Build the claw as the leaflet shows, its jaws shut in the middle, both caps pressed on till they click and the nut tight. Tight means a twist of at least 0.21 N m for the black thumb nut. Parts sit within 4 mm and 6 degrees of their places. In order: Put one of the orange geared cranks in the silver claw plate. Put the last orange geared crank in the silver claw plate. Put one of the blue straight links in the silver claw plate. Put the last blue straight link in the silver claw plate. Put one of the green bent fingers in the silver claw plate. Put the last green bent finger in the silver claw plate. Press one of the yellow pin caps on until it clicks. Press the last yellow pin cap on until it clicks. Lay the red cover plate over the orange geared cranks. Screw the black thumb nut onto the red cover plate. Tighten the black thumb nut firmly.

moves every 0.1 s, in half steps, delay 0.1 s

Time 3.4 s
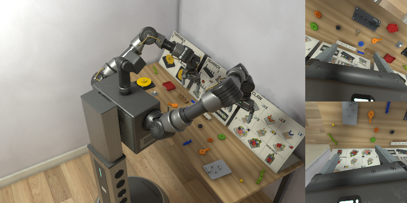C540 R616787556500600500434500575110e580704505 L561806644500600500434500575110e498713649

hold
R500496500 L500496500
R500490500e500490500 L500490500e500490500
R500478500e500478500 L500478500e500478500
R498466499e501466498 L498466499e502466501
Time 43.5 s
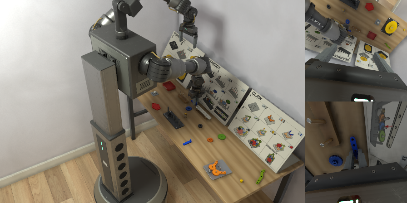C540 R577865676500600500585500552013e574754631 L559753693500600500435500576110e495661698

R500462500
R498448499
R499436490500510500500
R503432476500522500500
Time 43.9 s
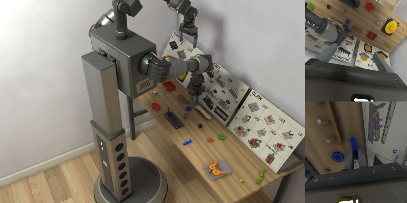C540 R577858676500600500585500552013e577748630 L559753693500600500435500576110e495661698

R509436453500544500500
R513446428499566502500
R517464406499586502500
R519480393499598502500
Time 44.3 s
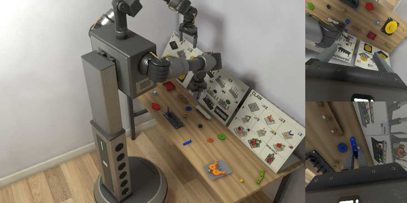C540 R578847670501600500595499532013e589740619 L558753693500600500435500576110e495661698

R520492387500604500500
R519498384500606500500
R520500387500604500500e531508385
R521500385499604502500
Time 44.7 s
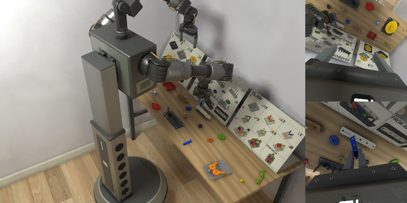C540 R582843645500600501590500456013e599742595 L559753693500600500435500576110e495661698

R521500385499608502500
R519500384499608502500
R518500386500606500500
R520502387500606500500
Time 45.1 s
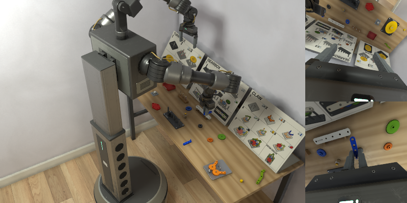C540 R586843622500600500536500407013e602743571 L559753693500600500435500576110e495661698

R519502389500606500500e488488388
R519502389500604500500
R518500386499606502500
R519500384499606502500
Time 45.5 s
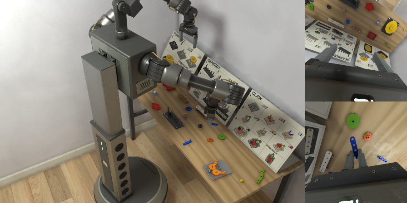C540 R590843599500600501463501407013e600742548 L559753693500600500435500576110e495661698

R519498389500606500500
R520500387500606500500
R522500388500606500500
R522502388500606500500
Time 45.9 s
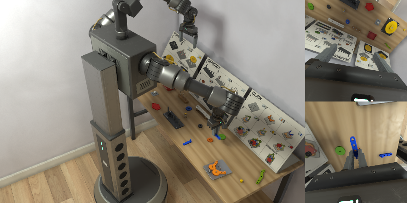C540 R594843576500600500410500457013e593738526 L559753693500600500435500576110e495661698

R519510389500604500500
R520520391500602500500
R517532406500588500500
R512540425500570500500
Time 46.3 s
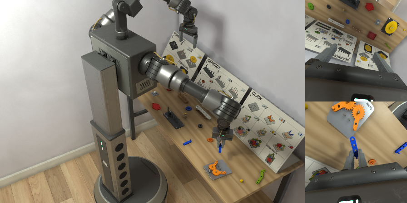C540 R598844556500600500402500521013e584732511 L559753693500600500435500576110e495661698

R508544450498548499500e498506499
R504538472498528499500e505510510
R504526490
R500514496
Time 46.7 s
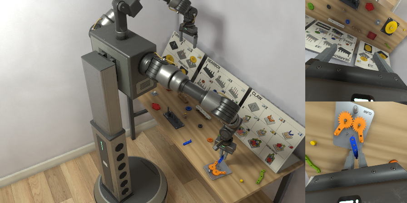C540 R601853542500600500422500563013e583733510 L559753693500600500435500576110e495661698

R497506501
hold
R500500500
hold
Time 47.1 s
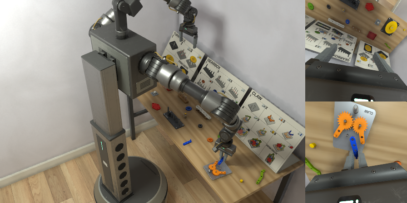C540 R600855541500600500423500564013e583734511 L559753693500600500435500576110e495660698

hold
hold
R497508501500502500500
R497516501
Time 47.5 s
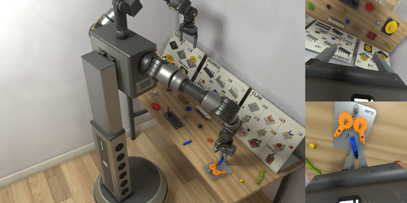C540 R601856541500600500423500564013e583734511 L559753693500600500435500576110e495660698

R498518499
R500516500
R500510500
hold
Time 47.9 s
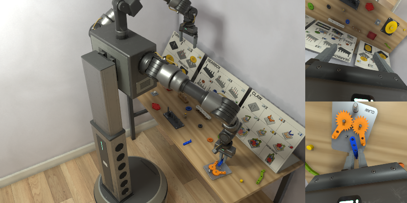C540 R601859541500600499424500564013e584736513 L559753693500600500435500576110e495660698

hold
hold
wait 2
R498500499
R498502499
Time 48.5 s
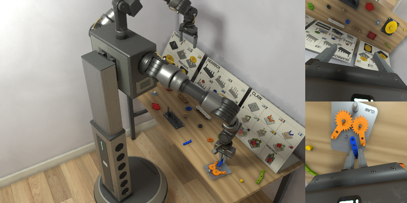C540 R601859541500600500424500564013e584737513 L559753693500600500435500576110e495660698

R497504501
R497506501
R497510501
R497514501
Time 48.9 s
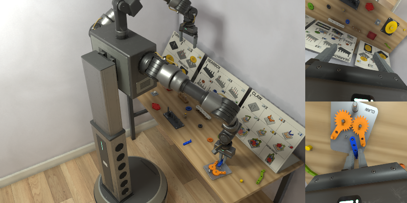C540 R600860541500600500423500564013e584737513 L559753693500600500435500576110e495660698

R497514501
R500510500500500500515
R500506500502500501506
hold
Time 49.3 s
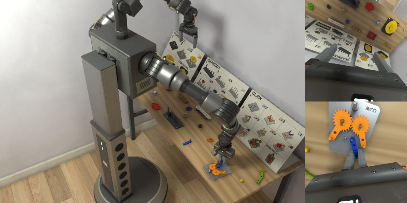C540 R600863541500600500423500564017e584739514 L559753693500600500435500576110e495660698

R500498500
hold
hold
hold
R500492500
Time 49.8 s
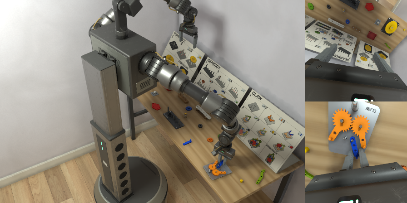C540 R600863541500600500423500564019e584739514 L559753693500600500435500576110e495660698

R500480500
R499464502
R495450504500502500505
R487440513500504500500
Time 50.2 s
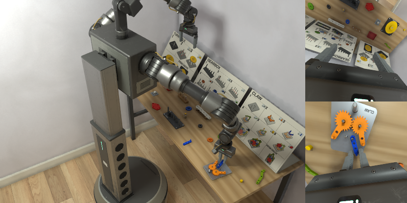C540 R600858541500600500424500564019e584736512 L559753693500600500435500576110e495660698

R476438527500506500500
R456444546500512500500
R440456561500516500505
R423472579500520500500
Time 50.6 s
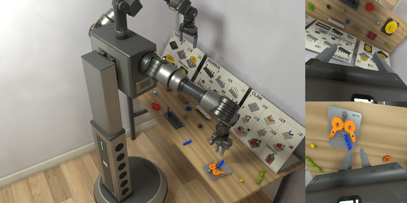C540 R594846548500600500428500569029e582730508 L559753693500600500435500576110e495660698

R415484588499522502500
R409494594499524502500e536542559
R409502594500524500500e541552576
R414510590500522500500
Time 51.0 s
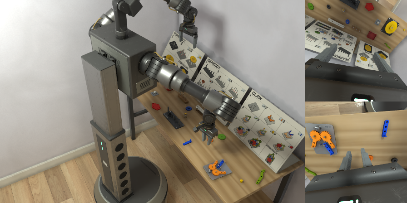C540 R579843563500600500438500578029e586735515 L559753693500600500435500576110e495660698

R414520585500522500505
R429536571500518500500
R443548552500514500497
R465548532499510502500
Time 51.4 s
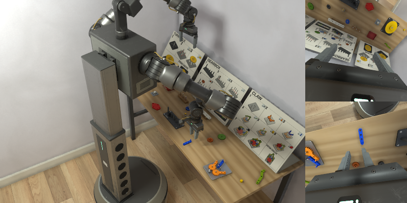C540 R561848582501600500451500587034e592749533 L559753693500600500435500576110e495661698

R482542517
R494528506
R499516502
R500506500
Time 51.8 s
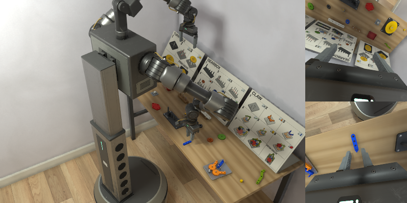C540 R558856585500600499454501589031e592757540 L559753693500600500435500576110e495661698

hold
hold
hold
R498508499
R498520499
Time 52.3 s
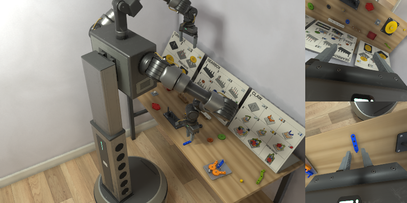C540 R558856585500600500454500589031e591758540 L559753693500600500435500576110e495661698

R498530499
R500534500
R498530499
R498522499
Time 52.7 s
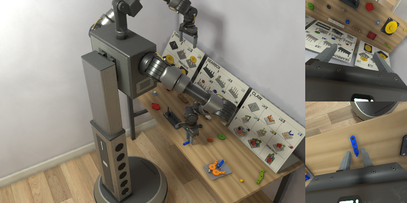C540 R558863585500600499454501589031e590760540 L559753693500600500435500576110e495661698

hold
hold
hold
R500500500500498500469
hold
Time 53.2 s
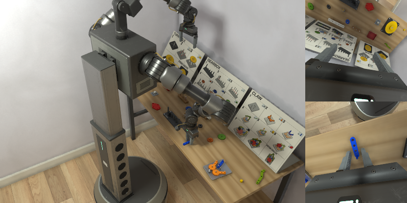C540 R557865585500600500454500589031e589762540 L559753693500600500435500576110e495661698

hold
hold
hold
hold
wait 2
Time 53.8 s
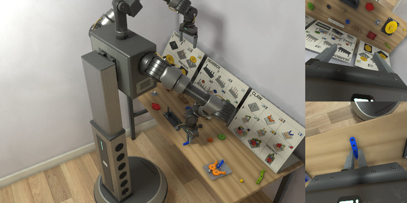C540 R557865585500600499453500588013e589762540 L559753693500600500435500576110e495661698

R499492502
R500480500
R502464501
R503450499e514470497
R507438493500504500500e515460491
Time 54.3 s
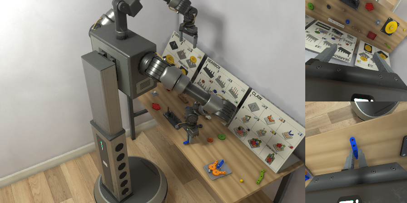C540 R557861585500600500453500588013e590760540 L559753693500600500435500576110e495661698

R515432481500506500500e513450475
R532438461500512500500e505442448
R550450444500516500500e492432424
R566464423500522500500
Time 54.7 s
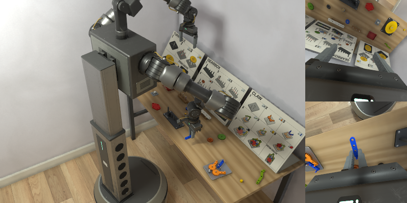C540 R561848581500600500457500590013e592750534 L559753693500600500435500576110e495661698

R577476409500526500500
R581490403500528500500
R584496402500528500500
R584498402501528498500
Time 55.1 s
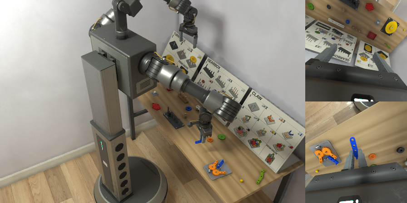C540 R576843564500600500473500596013e586736515 L559753693500600500435500576110e495660698

R583500404501528498500
R581506403500526500500
R579516406500526500500
R569530418498522499500
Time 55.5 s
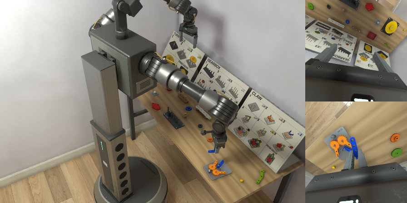C540 R590843546500600500490500600013e579727505 L559753693500600500435500576110e495660698

R554540435498518499500
R536542459498512499500
R518538479500508500500
R507528493
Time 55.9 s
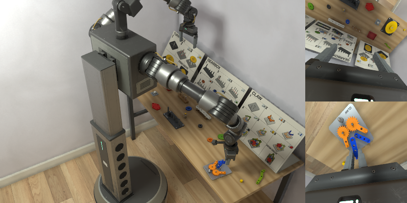C540 R604851530500600500506500600013e579729505 L559753693500600500435500576110e495660698

R499516497
hold
hold
hold
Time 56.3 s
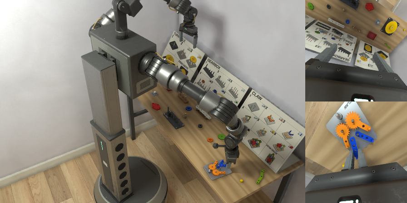C540 R605855529500600500507500600013e580732507 L559753693500600500435500576110e495660698

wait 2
R503512499
R503524499
R502526501
R500520500
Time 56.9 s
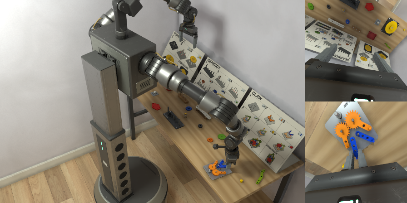C540 R605856529500600500507500600013e581734508 L559753693500600500435500576110e495660698

R500510500
hold
hold
hold
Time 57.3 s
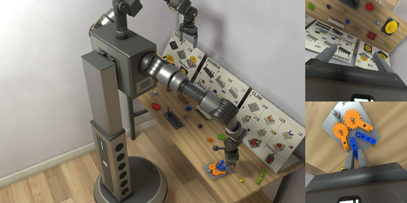C540 R605860529500600500507500600013e581735509 L559753693500600500435500576110e495660698

R500500500
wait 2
R500502500
R502506501
R502510501
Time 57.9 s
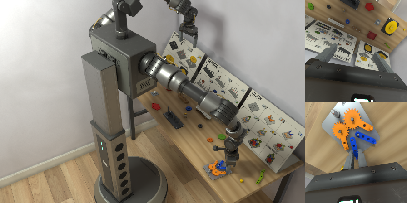C540 R606860529500600500507500600013e582736509 L559753693500600500435500576110e495660698

R500514500e508506510
R500514500
R502512501
R502506501500502500515
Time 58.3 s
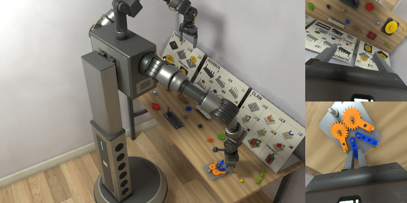C540 R606863529500600500507500600013e583737511 L559753693500600500435500576110e495661698

R502504501498502499507
hold
R502504501500500500500
R500502500
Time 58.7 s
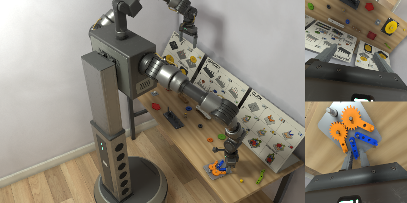C540 R606863529500600500508500600020e583738512 L559753693500600500435500576110e495661698

hold
hold
hold
hold
R500492500
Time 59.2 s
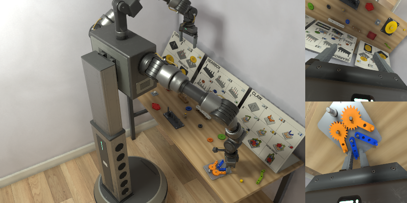C540 R606863529500600500508500600020e583738512 L559753693500600500435500576110e495661698

R500482500
R498464503
R492452512
R483442530
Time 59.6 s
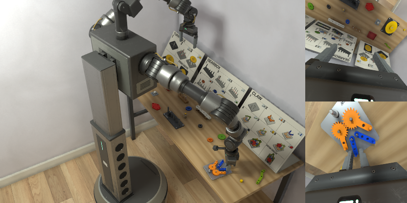C540 R606860529500600500508500600020e582735510 L559753693500600500435500576110e495661698

R477442551
R463450576500498500500
R457460593
R455470597
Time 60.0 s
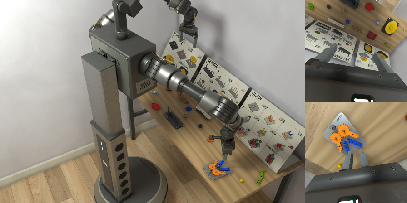C540 R600848541500600500507500600020e581730507 L559753693500600500435500576110e495661698

R457478589
R466484564
R479490541
R489494517
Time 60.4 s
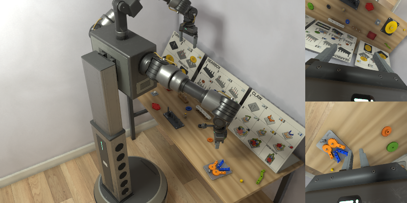C540 R592843557501600500507500600020e584732511 L559753693500600500435500576110e495661698

R496498507
hold
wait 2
B500500503
B500500509
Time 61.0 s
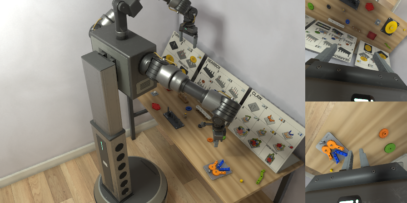C540 R592843558500600500507500600020e584733512 L559753693500600500435500576110e495661698

B500500517
B500500524
R499500502500498500500 L498500503 B500500530
B500500536
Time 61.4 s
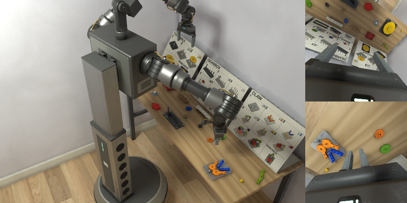C540 R594843564500600500502500600020e589733518 L555753697500600500431500573110e491661700

R499500502 B500500542
B500500548
R501498503 L499500502 B500500554
L498500503 B500500558
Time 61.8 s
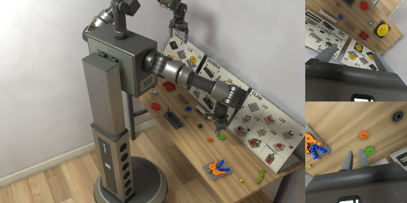C540 R598843582500600500489500599020e599733535 L543753709500600500423500564110e479661704

B500500562
L497500501 B500500568
B500500570
B500500573
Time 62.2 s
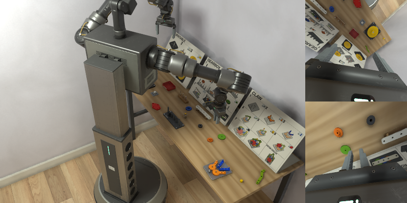C540 R600843610500600500470500595020e610733564 L521753724500600500412500548110e460661706

R497500501 B500500577
B500500580
L497500501 B500500583
B500500582
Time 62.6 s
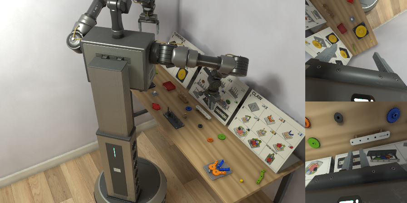C540 R596843640500600500452500588020e616733602 L497753735500600500404500529110e437661705

R500498500 B500500583
B500500585
B500500584
B500500581
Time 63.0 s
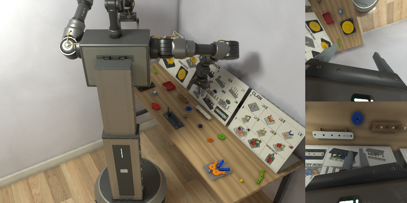C540 R581843679500600500429500570020e612733643 L458753742500600500400500500110e412661697

B500500581
B500500580
B500500576
B500500574
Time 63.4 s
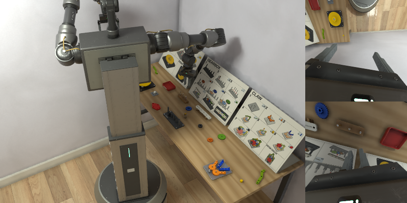C540 R563843705500600500415500553020e598733680 L429753740500600500402500479110e392661684

B500500570
B500500566
B500500561
R501500498 B500500556
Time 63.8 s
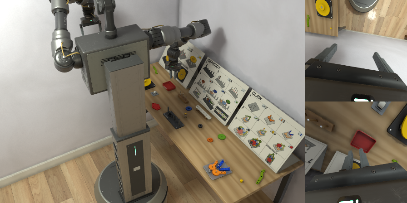C540 R536843728500600500405500531020e579733710 L397753729500600500410500456110e377661669

L503498499 B500500552
B500500546
B500500540
R501500498 B500500533
